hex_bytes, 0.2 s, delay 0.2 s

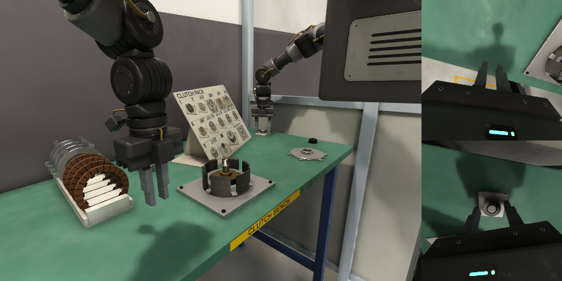R 261 303 1149, 0 100 0, 91 0 -42, 52. L -110 217 376, 0 100 0, 66 0 75, 19. Base. Camera 328, -1 29 96, 100 4 0

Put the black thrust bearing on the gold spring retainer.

8007FF8007F17FD7FFE95800800800800800800D3E800800800
